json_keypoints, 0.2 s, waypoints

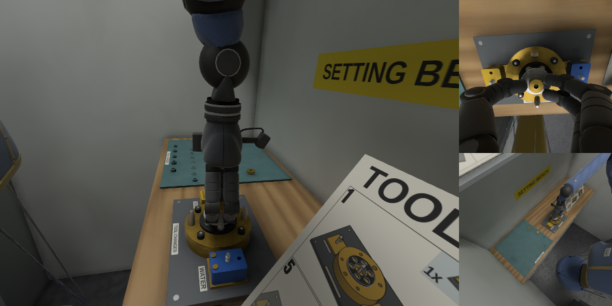R 562 -351 76, 0 0 -100, -43 -90 0, 26, tips 0 -25 159, 15 23 160, -15 24 161. Camera 394 -649 328, 49 79 -37, 86 -51 5
{"arm": {"points": [562.1, -350.6, 195.7, 572.1, -329.8, 75.7, 552.0, -371.4, 75.7], "thumb": [0.0, -25.3, 158.8], "index": [15.2, 23.3, 160.3], "middle": [-15.2, 23.6, 160.5]}}

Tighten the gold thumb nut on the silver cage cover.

{"arm": {"points": [561.2, -350.4, 195.5, 561.7, -327.2, 75.5, 560.2, -373.5, 75.5], "thumb": [0.0, -25.1, 158.8], "index": [15.2, 22.9, 160.0], "middle": [-15.2, 23.2, 160.4]}}
